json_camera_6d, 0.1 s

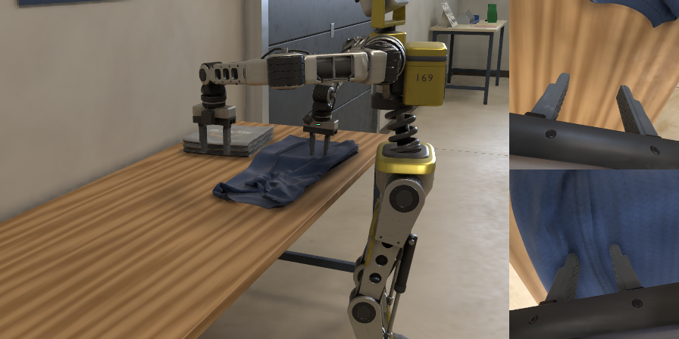R 225 -59 2275, -3 95 31, -90 -16 40, 39. L -109 -58 1811, 1 96 29, 90 11 -42, 60. Base. Camera 1457, -1 -96 -29
{"right": {"position": [0.225, -0.059, 2.275], "rotation": [-0.426, 0.265, -0.865, -0.904, -0.161, 0.396], "gripper": 0.039}, "left": {"position": [-0.109, -0.058, 1.811], "rotation": [0.437, -0.264, 0.860, 0.899, 0.114, -0.422], "gripper": 0.060}, "base": [0.000, 0.000, 0.000]}

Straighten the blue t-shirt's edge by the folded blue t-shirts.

{"right": {"position": [0.227, -0.058, 2.274], "rotation": [-0.426, 0.265, -0.865, -0.903, -0.171, 0.393], "gripper": 0.030}, "left": {"position": [-0.109, -0.059, 1.811], "rotation": [0.437, -0.264, 0.860, 0.899, 0.113, -0.422], "gripper": 0.060}, "base": [0.000, 0.000, 0.000]}
